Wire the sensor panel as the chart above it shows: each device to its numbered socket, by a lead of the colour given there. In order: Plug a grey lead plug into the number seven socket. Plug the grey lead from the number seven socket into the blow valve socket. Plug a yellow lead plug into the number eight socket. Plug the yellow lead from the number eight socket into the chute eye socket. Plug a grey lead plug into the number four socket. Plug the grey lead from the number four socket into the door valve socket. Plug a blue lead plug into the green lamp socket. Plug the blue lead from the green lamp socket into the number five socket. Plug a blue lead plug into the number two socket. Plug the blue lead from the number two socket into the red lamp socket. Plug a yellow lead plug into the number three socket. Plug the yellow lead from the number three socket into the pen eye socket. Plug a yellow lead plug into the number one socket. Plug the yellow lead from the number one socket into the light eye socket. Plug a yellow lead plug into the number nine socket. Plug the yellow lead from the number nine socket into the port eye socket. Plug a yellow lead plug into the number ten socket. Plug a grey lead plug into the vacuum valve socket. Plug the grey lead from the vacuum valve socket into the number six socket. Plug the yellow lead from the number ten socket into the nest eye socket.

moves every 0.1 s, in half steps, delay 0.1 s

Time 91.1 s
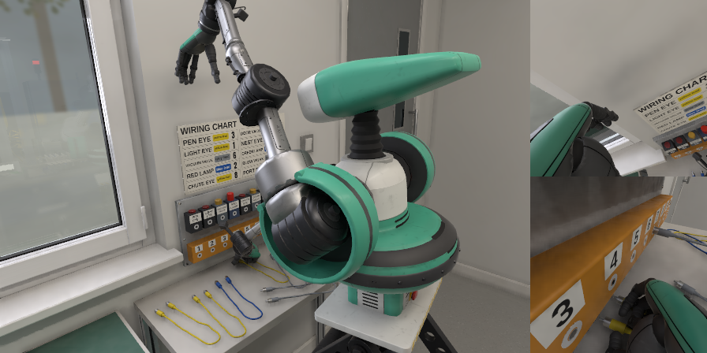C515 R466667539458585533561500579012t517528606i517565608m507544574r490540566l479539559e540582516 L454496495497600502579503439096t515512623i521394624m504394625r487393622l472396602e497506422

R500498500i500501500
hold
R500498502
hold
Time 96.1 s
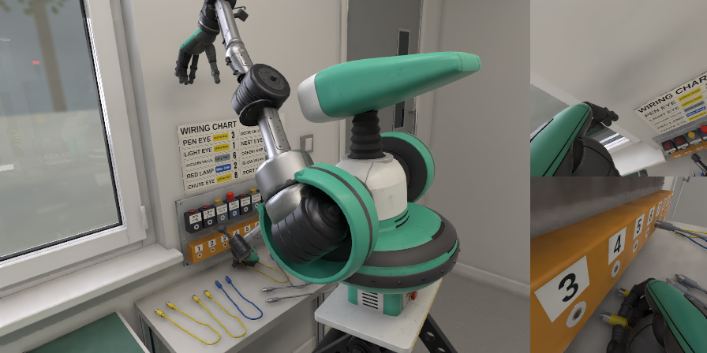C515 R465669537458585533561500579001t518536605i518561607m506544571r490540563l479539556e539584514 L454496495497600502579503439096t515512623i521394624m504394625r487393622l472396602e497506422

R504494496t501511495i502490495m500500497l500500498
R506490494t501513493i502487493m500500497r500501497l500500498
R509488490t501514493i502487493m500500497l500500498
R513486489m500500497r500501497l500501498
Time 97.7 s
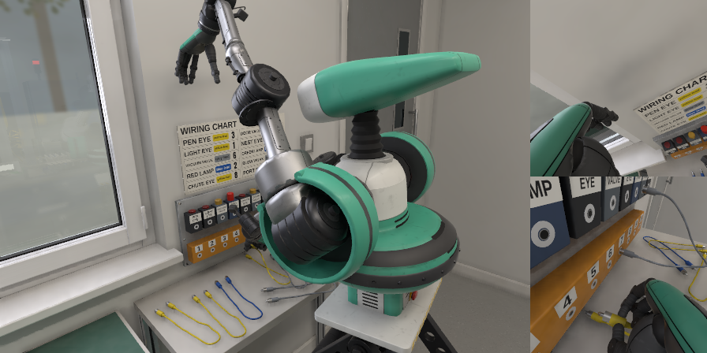C515 R479650534462587531568503574000t518538605i518560607m506545563r490543556l478542551e550573525 L454496495497600502579503439096t515512623i521394624m504394625r487393622l472396602e497506422

R529472520496506498500
R529474520496506498500
R527476520496506500500
R525480519496506500500
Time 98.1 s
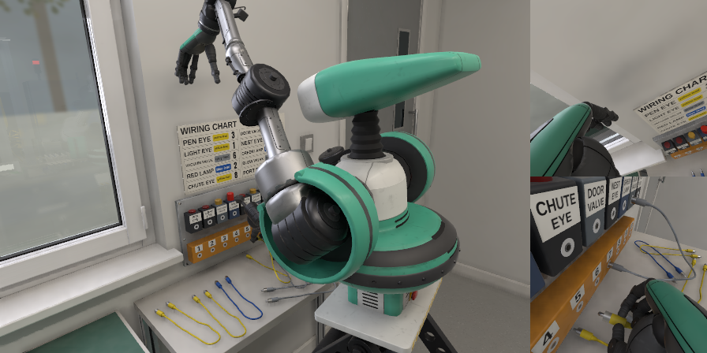C515 R486645538464588530571505570000t518538605i518560607m506545563r490543556l478542551e557569528 L454496495497600502579503439096t515512623i521394624m504394625r487393622l472396602e497506422

R525482521
R525484523498500500500
R529484526498500502500
R531484526
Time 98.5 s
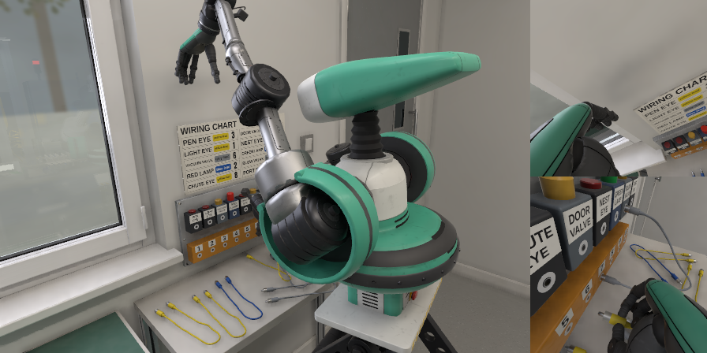C515 R491641543464589529572507569000t518538605i518560607m506545563r490543556l478542551e564567531 L454496495497600502579503439096t515512623i521394624m504394625r487393622l472396602e497506422

R530486528500500502500
R530488530498500502500
R530490530498500502500
R528492530498500502500
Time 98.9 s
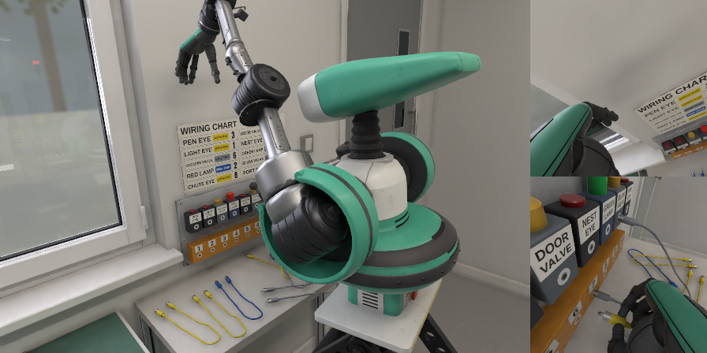C515 R498638549463589528572509569000t518538605i518560607m506545563r490543556l478542551e573565533 L454496495497600502579503439096t515512623i521394624m504394625r487393622l472396602e497506422

R528494530
R530496528498500502500
R532498530
R532500532
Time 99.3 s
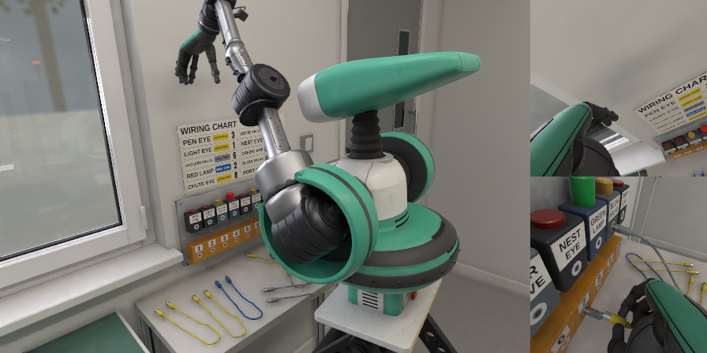C515 R504637555461588526572511569000t518538605i518560607m506545563r490543556l478542551e581563534 L454496495497600502579503439096t515512623i521394624m504394625r487393622l472396602e497506422

R532504532500500502500
R530508530
R528510528
R525514523500500502500
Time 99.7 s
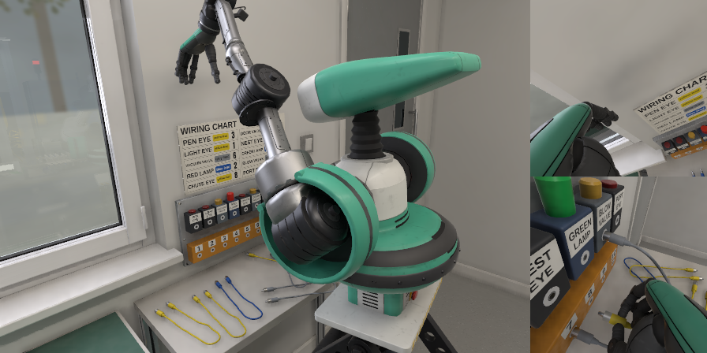C515 R511639562461588526572512569000t518538605i518560607m506545563r490543556l478542551e589563533 L454496495497600502579503439096t515512623i521394624m504394625r487393622l472396602e497506422

R519522519
R513528513502500502500
R507530510504500502500
R502526508504500504500
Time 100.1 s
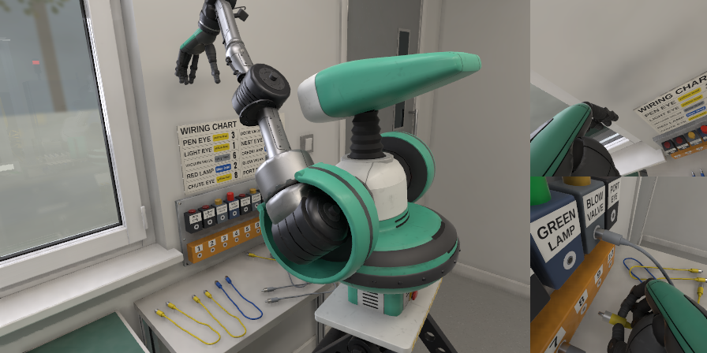C515 R514644566459587527571512569000t518538605i518560607m506545563r490543556l478542551e592564533 L454496495497600502579503439096t515512623i521394624m504394625r487393622l472396602e497506422

R496518508
R491508510
R489504509
R492502506
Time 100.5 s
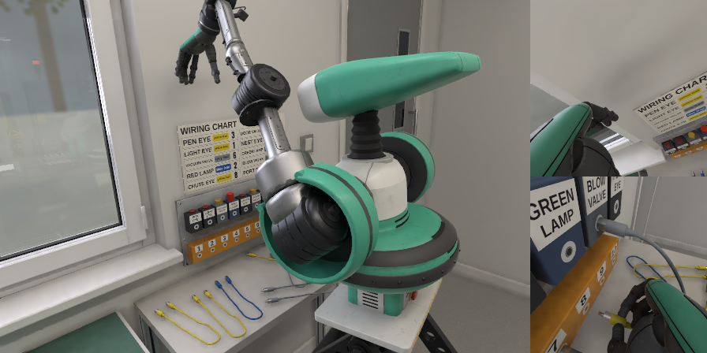C515 R513647568458586528571513569000t518538605i518560607m506545563r490543556l478542551e591566533 L454496495497600502579503439096t515512623i521394624m504394625r487393622l472396602e497506422

R496500502
hold
hold
hold
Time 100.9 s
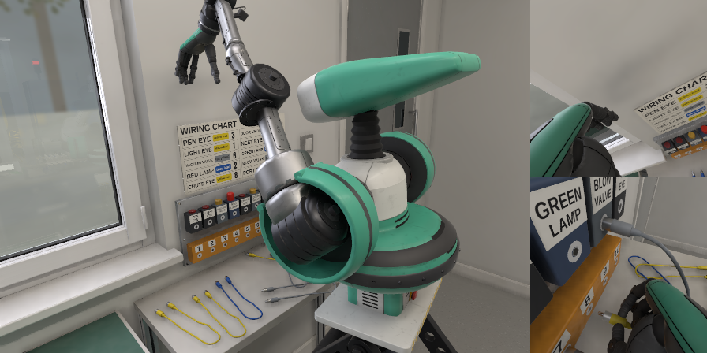C515 R512647568458586528571513569000t518538605i518560607m506545563r490543556l478542551e590566533 L454496495497600502579503439096t515512623i521394624m504394625r487393622l472396602e497506422

hold
hold
hold
hold
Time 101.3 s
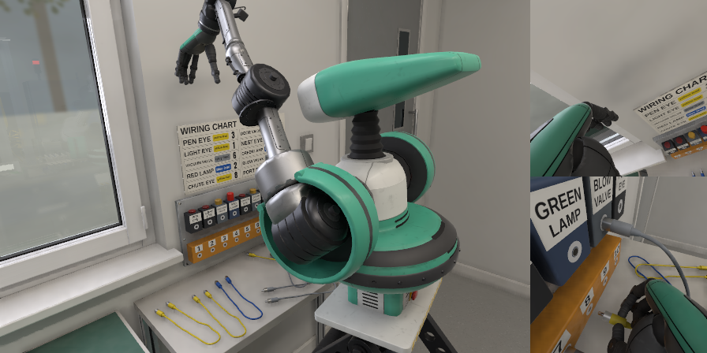C515 R512647568458586528571513569000t518538605i518560607m506545563r490543556l478542551e590566533 L454496495497600502579503439096t515512623i521394624m504394625r487393622l472396602e497506422

hold
hold
R502500500500500498500
R500500500498500498500
hold
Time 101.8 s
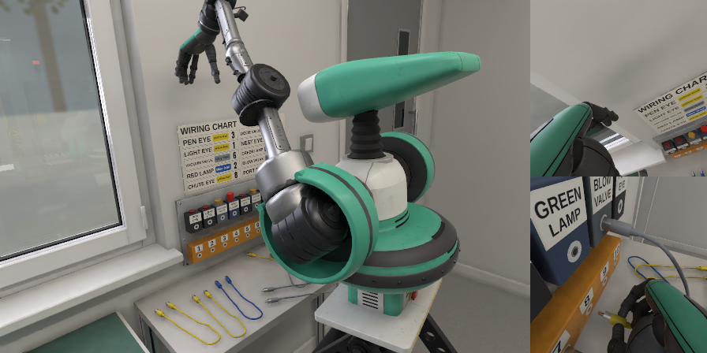C515 R513647568459587527571512569000t518538605i518560607m506545563r490543556l478542551e590566533 L454496495497600502579503439096t515512623i521394624m504394625r487393622l472396602e497506422

R498498502498502498500e492492502
R498498504496502498500
R498498504496502498500
R500500502496500496500
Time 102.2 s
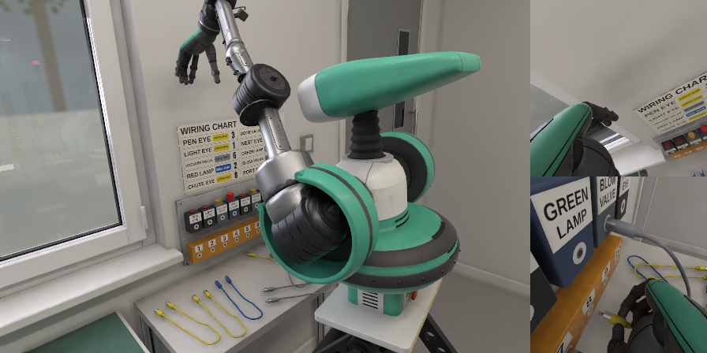C515 R512647569460588526572513568000t518538605i518560607m506545563r490543556l478542551e588565533 L454496495497600502579503439096t515512623i521394624m504394625r487393622l472396602e497506422

R498498502496500496500
R496498504496502496500
R496498504496502496500
R496498504496500496500
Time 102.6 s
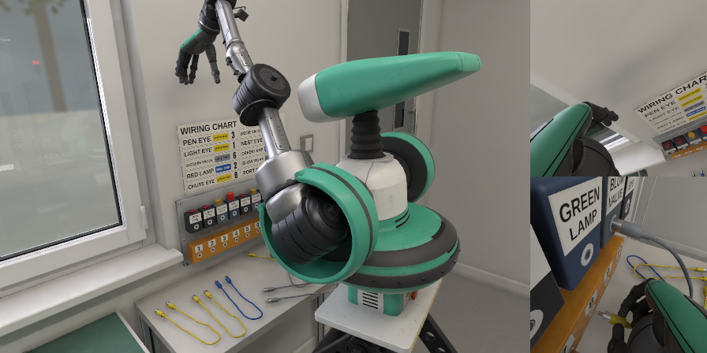C515 R512647569463590524573513567000t518538605i518560607m506545563r490543556l478542551e587565533 L454496495497600502579503439096t515512623i521394624m504394625r487393622l472396602e497506422

R498498504
R498498504
R498498504
R496498504
